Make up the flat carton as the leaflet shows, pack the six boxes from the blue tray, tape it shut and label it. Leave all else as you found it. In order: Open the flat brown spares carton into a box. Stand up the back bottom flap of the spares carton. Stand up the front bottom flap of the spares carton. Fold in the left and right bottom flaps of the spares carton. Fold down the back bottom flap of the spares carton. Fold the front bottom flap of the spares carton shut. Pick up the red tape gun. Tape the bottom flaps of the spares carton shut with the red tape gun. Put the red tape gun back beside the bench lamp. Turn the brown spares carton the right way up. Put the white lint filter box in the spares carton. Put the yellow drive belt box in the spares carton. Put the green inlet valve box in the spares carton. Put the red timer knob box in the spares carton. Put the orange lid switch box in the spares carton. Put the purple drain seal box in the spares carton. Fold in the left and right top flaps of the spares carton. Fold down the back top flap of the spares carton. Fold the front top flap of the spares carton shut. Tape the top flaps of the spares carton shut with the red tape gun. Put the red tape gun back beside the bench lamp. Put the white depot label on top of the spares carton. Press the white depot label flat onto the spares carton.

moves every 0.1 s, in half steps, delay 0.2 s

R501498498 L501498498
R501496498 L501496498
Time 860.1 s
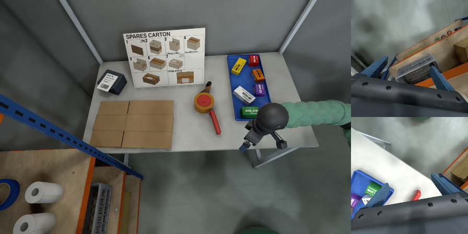C563 R568680312500600499434500425110e681674331 L437666206499600500434499425110e449663092

R501490498e492498500 L501490498e499496511
R502482499 L502482499
R502474499e492482500 L502474499e499482511
R501470498e492474500 L501470498e498474509
R501462498e492466500 L501462498e500466508
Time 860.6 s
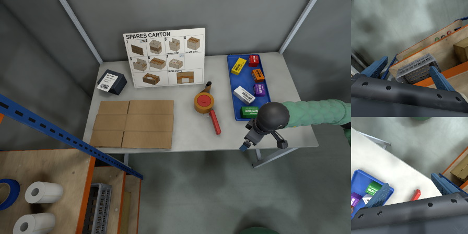C563 R568678312500600499434500425110e681672331 L437665206499600500434499425110e449662092

R501458498e492464500 L501458498e498464509
R499448498e490456501 L502448499e499454511
R501446498e490454501 L501446498e499454511
R502440499e488454501 L501440498e499452513
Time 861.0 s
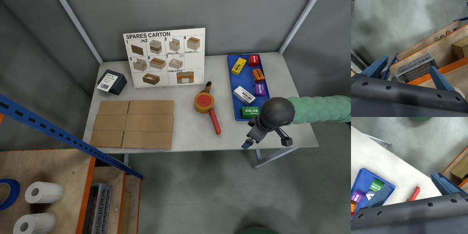C563 R568669311500600499434500425110e681662331 L437656206499600500434499425110e449651092

R502440499e488456501 L501440498e498454515
R501448498e488458501 L502446499e499456513
R501456498e490464501 L502456499e499462511
R502454499e490462501 L501456498e499462511
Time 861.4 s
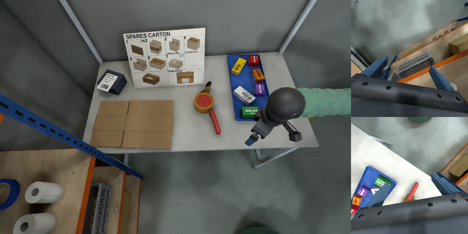C563 R568658312500600499434499425110e681653331 L437645206499600500434499425110e449643092

R501456498e490464501 L501458498e499464511
R501456498e490464501 L501456498e499464511
R501456498e490462501 L501456498e499462511
R502460499e492464500 L501458498e499464511
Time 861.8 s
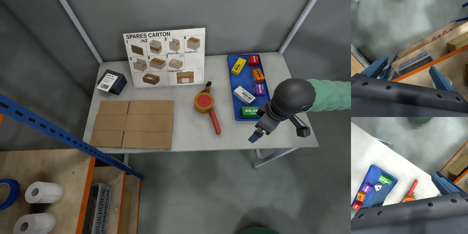C563 R568649311500600499434500425110e681644331 L437636206499600500434499425110e449634092

R501456498e490464501 L501456498e499462513
R501452498e488460501 L502452499e499460513
R501454498e488462501 L502454499e499462513
R502456499e490466501 L501456498e499464513
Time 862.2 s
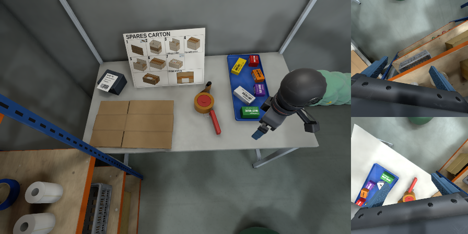C563 R568640312500600499434500425110e681635331 L437627206499600500434499425110e449625092

R501454498e488462501 L501454498e499462511
R501462498e490468501 L501462498e499466511
R501460498e488468501 L501460498e499468513
R499460498e488468501 L501460498e499468513
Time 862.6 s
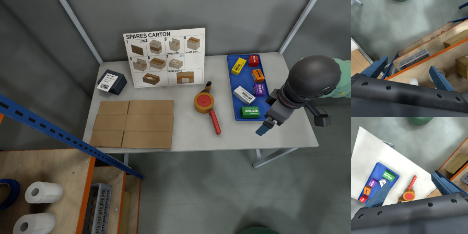C563 R568631312500600499434500425110e681626331 L437617206499600500434499425110e449616092

R501460498e490468501 L503460497e499466511
R501458498e490466501 L503458497e499464513
R502452499e490460501 L502454499e499460513
R501454498e490460501 L502454499e499458513
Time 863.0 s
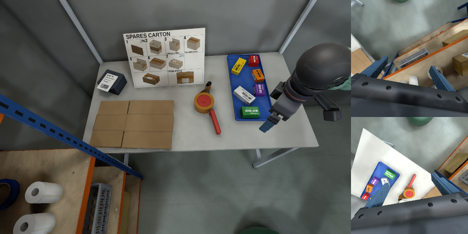C563 R568623311500600499434500425110e681618331 L437610206499600500434499425110e449608092

R501452498e490460501 L501452498e499458513
R501454498e490462501 L501454498e499460513
R501450498e488460501 L501452498e499458513
R501452498e488460501 L501452498e499458513
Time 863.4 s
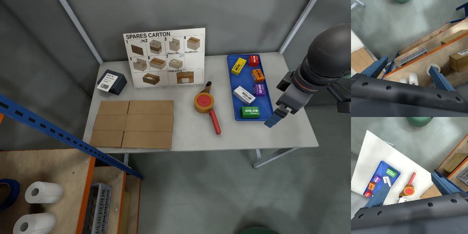C563 R568613311500600499434500425110e681608331 L437600206499600500434499425110e449598092

R501452498e490460501 L501452498e499458513
R503452497e490460501 L501452498e499460513
R504452499e488460501 L501450498e499458513
R502458499e488466501 L501458498e499464513
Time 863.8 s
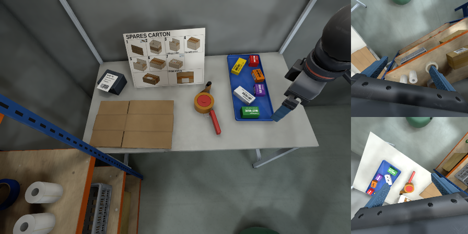C563 R568603311500600499434500425110e681598331 L437590206499600500434499425110e449588092

R501464498e488470501 L503464497e499470513
R501464498e488470501 L502464499e499470513
R501468498e490472501 L502468499e499472513
R501474498e490476501 L501476498e499476511
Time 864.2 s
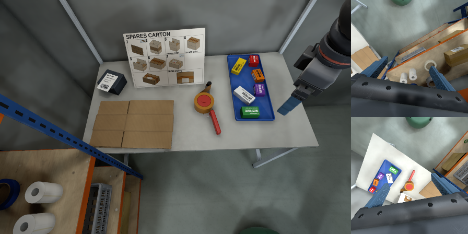C563 R568595312500600499434500425110e681590331 L437581206499600500434499425110e449579091

R501484498e490486501 L503484497e499486511
R501492498
R501494498
L499496498
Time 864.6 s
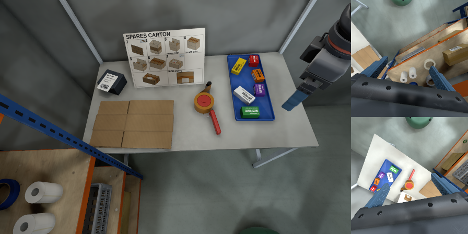C563 R568590312500600499434500425110e682584331 L437577206499600500434499425110e449574091

hold
hold
L503496497
L504498499
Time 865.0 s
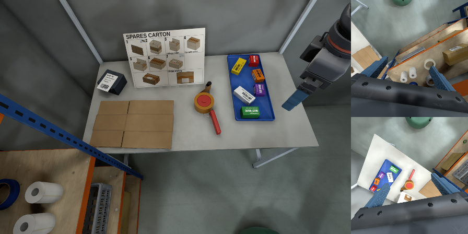C563 R568590312500600499434500425110e682584331 L437576206499600500434499425110e449573091

L502504501
L502512508502502501500
L502522514502504501500
L501532518502506501500e499530525
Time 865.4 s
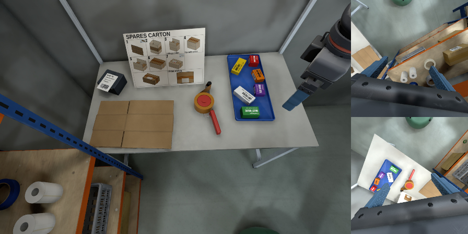C563 R568590312500600499434500425110e682583331 L437577206499600500434499425110e449574091

L503540524505508503500
L504546528505508503500e500542531
L505554532505510503500
L506566536507512504500e504554530
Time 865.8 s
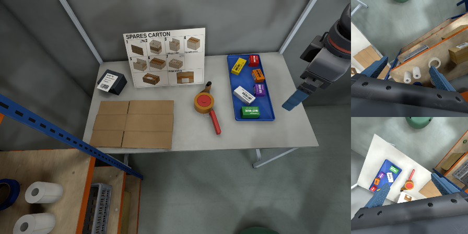C563 R568590312500600499434500425110e682584331 L437586211498600503430500429110e449579093

L506568538509512504500e506562529
L511574539509512504500e507564531
L511582540508512506500e511568530
L514584542510514506500e512572530
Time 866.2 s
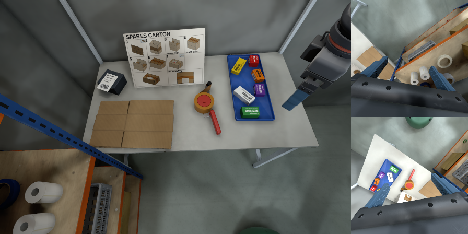C563 R568590312500600499434500425110e682583331 L439603221496600509423502436110e450592098

L516586541512514505500e516574527
L519592538510514506500e520580526
L520584536510514507500e523574523
L524586535512516507500e526578520
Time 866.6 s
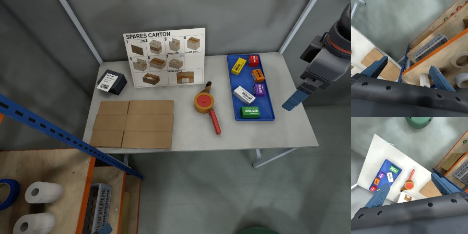C563 R568590312500600499434500425110e682584331 L441620230493599516418503443110e453604101

L526586532512516505500e528580517
L527586530510514506500e530580519
L524580526510512507500e533574514
L525578524510512507500e536572511
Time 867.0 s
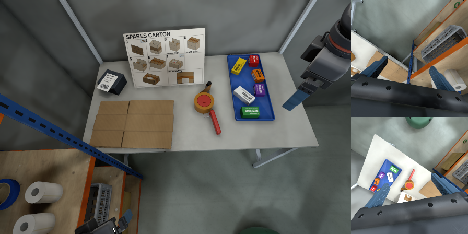C563 R568590312500600499434499425110e682583331 L446639238491597524411504454110e458620103

L528572519510512506500e536568509
L527564515510512506500e533562507
L527560513510510506500e533558505
L524554510508508506500e533554505
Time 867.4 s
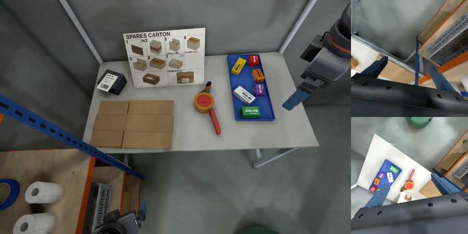C563 R568590312500600499434499425110e682583331 L452656243489594532407502462110e465635104

L521546507508508506500e531546506
L521540507507506504500
L518532503505506503500e522532506
L513524501503504503500
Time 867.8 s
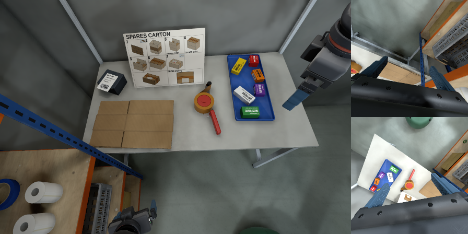C563 R568590312500600499434499425110e682583331 L457668246488592538405500469110e472646102

L508516500502502501500e515522508
L504508499502502501500
hold
L501500498
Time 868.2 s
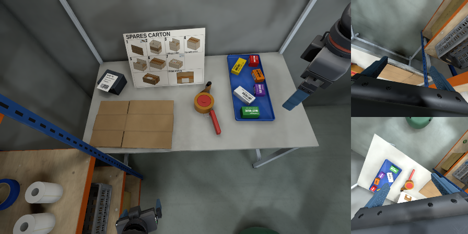C563 R568590312500600499434499425110e682583331 L459673247488591540404500471110e475652102

L501498498
hold
hold
hold
hold
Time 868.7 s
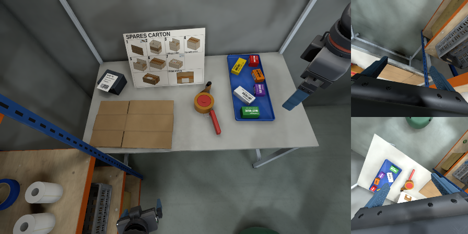C563 R568590312500600499434499425110e682583331 L459674247487591541404499472110e476652102

L500496494
L500494494
hold
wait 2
Le515520517
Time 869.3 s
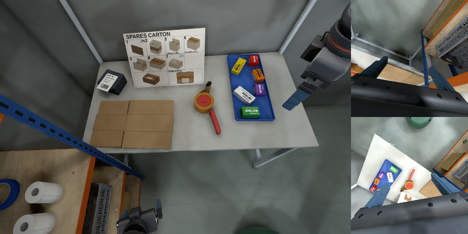C563 R568590312500600499434499425110e682583331 L459673246487591541404499472110e476652101

Le536544525
Le548558532
Le554560537
Le554558539
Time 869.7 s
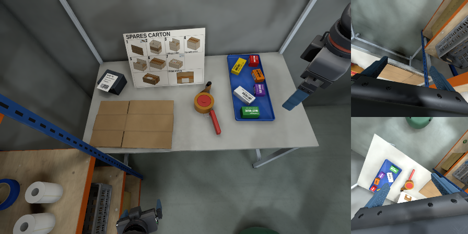C563 R568590312500600499434499425110e682583331 L459673246488591541404500472110e479657103

Le557556542
Le559552546
Le561550547
Le562546551
